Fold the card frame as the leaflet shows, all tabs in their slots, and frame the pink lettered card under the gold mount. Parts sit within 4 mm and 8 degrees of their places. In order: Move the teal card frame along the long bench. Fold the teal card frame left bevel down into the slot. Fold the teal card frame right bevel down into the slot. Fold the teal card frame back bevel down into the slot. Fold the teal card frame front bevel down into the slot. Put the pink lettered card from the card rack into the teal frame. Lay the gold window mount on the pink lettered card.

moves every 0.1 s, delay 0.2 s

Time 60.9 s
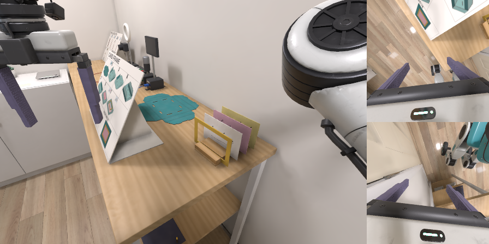C532 R602546285500600500401500490128e536512295 L435553330500600500600500510128e395518276 E495532

hold
R500498500 L500498500
R500492500e500492500 L500492500e500492500
R500485500e500484500 L500484500e499484500
R500479500e500479500 L500478500e500479500
R500475500e501477499 L500475500e502477500
R500476500e501478499 L500477500e501478500
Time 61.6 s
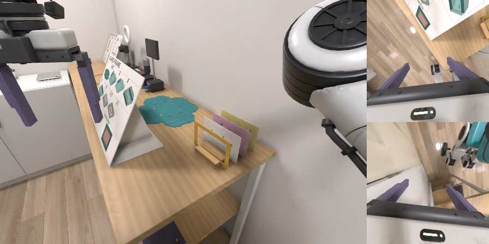C532 R602545285500600500401500490128e536513295 L435552330500600500600500510128e395519276 E495532

R500478500e501479500 L500479500e500480500
R500479500e500479500 L500479500e500480500
R500481500e500480500 L500480500e500480500
R500481500e500481500 L500481500e500480500
R500481500e500481500 L500481500e500481500
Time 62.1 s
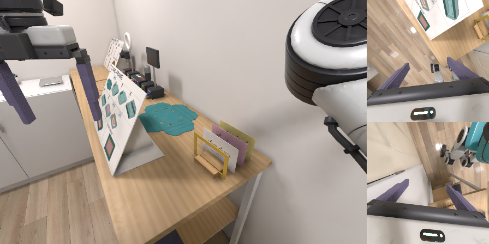C532 R602544285500600500400500490128e537511295 L434551330500600500600500510128e396517276 E495532

R500481500e500481500 L500481500e500481500
R500485500e499483501 L500485500e498483500
R500491500e499488501 L500491500e497487500
hold
hold
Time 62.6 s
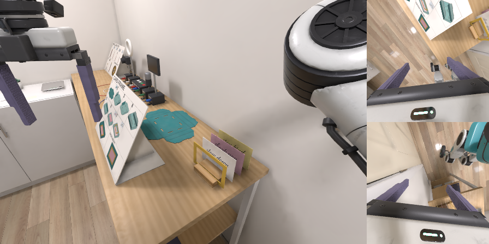C532 R602545285500600500401500490128e536512296 L435552330500600501600500510128e395518276 E495532

hold
hold
hold
L500500500 B500500502
B500500506
R500500500 B500500513
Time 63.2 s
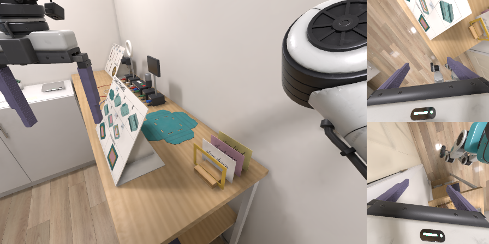C532 R602546285500600500401500490128e536512296 L434553330500600500600500510128e395518276 E495532

B500500521
B500500529
L499500500 B500500535
B500500541
R499500501 B500500547
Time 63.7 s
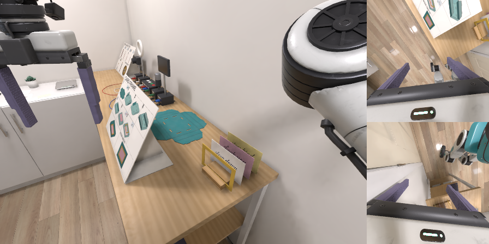C532 R602546285500600500401500490128e536512295 L434553330500600500600500510128e395518276 E495532

B500500553
L499500499 B500500558
B500500563
B500500568
B500500572
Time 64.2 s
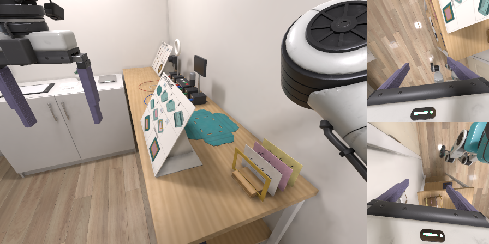C532 R601546285500600499401500490128e536512295 L434553330500600500600500510128e395518276 E495532

B500500575
B500500577
B500500579
B500500581
B500500582
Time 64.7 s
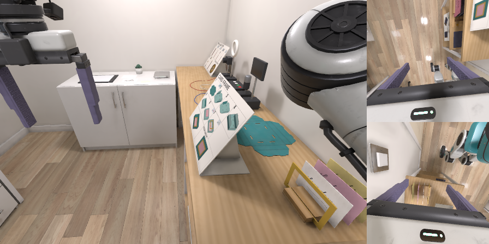C532 R601546285500600499401500490128e536512295 L434553330500600501600500510128e394518275 E495532

B500500582
B500500581
B500500580
B500500579
B500500577
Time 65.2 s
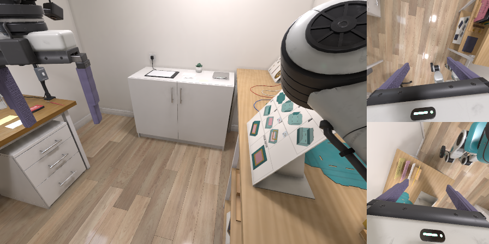C532 R601546285500600499401500490128e533512297 L434553330501600501600499510128e393518272 E495532

B500500573
B500500569
B500500566
B500500561
B500500556
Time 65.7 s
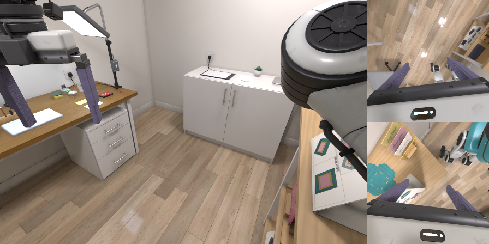C532 R601546285500600499401500490128e536512296 L434553330501600501600499510128e395518275 E495532

B500500550
B500500545
B500500538
B500500532
L501500501 B500500525
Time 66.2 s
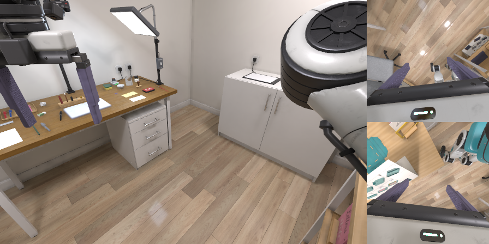C532 R601546285500600499401500490128e536512296 L434553330501600501600499510128e395518276 E495532

R501500499 B500500518
B500500510
L501500500 B501500503
B510500497
B524500491
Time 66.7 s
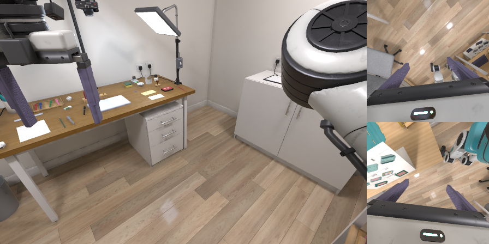C532 R602546285500600499401500490128e536512296 L434553330500600500600499510128e395518276 E495532

B538500485
R500501504 B549499481
B555499479
R501500500 B555499479
B549499481
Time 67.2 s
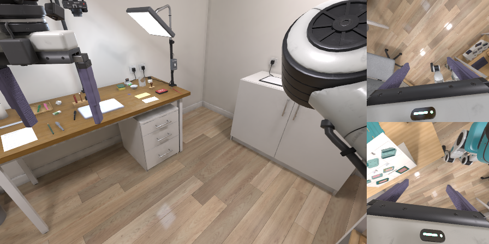C532 R602545285500600500401500490128e536512296 L435553330500600501600500510128e395518276 E495532

R500500499 B539499485
B526500490
B511500495
B501500495
B498500488
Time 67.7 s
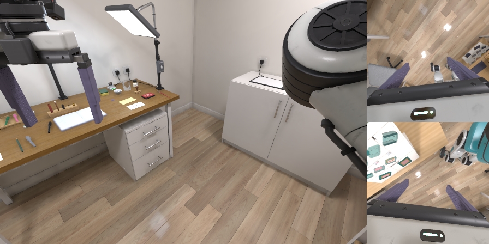C532 R602546285500600499401500490128e536512295 L435553330500600500600500510128e395518275 E495532

B499500478
B500500468
L501500501 B501500460
R501500499 B501500452
B501500444
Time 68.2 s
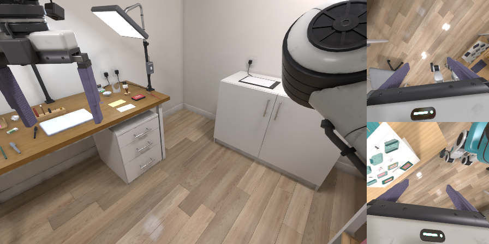C532 R602546285500600500401500490128e536512295 L435553330500600500600500510128e395518276 E495532

L501500501 B500500438
B500500433
R500500499 B500500428
B500500424
B500500422
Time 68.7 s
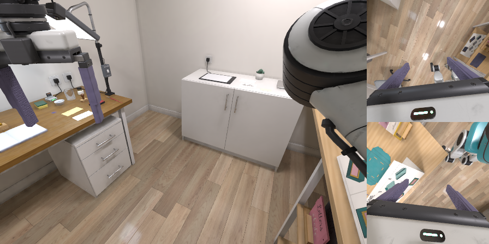C532 R602546285500600500401500490128e539512294 L435553330500600500600500510128e397518279 E495532

B500500422
B500500422
L500500500 B500500423
B500500425
B500500428
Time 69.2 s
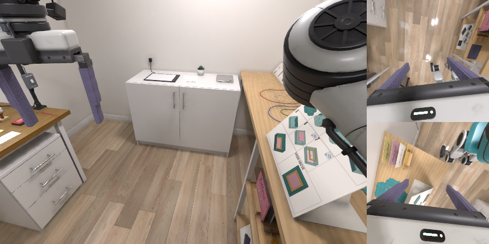C532 R602546285500600500401500490128e539512294 L435553330500600500600500510128e397518279 E495532

B500500433
B500500439
B500500446
B500500453
B500500461
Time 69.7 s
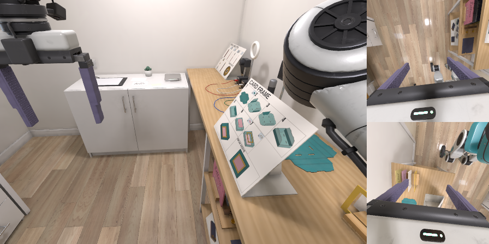C532 R602546285500600500401500490128e537512295 L435553330500600500600500510128e395518276 E495532

L499500499 B500500470
B500500479
R499500501 B500500489
L499500500
hold
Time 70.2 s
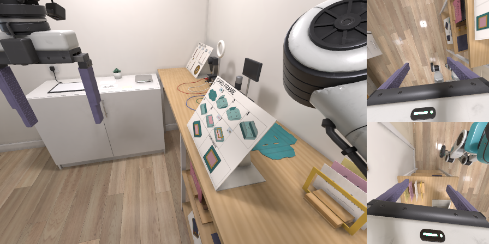C532 R602546285500600500401500490128e536512296 L435553330500600500600500510128e395518276 E495532

L499500500
hold
hold
R510494502495500495460
R522487504489501488460
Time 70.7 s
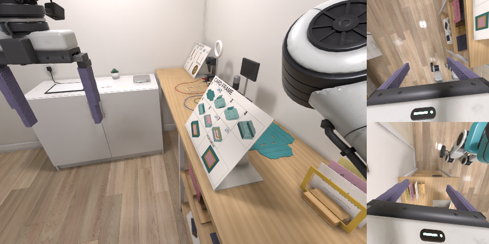C532 R602546285500600500401500490128e536512296 L434553330500600500600500510128e395518276 E495532

R535479507482502480460
R544471510475502473500
R546463516470502468460
R543458522468502466460
R535457529467501464477
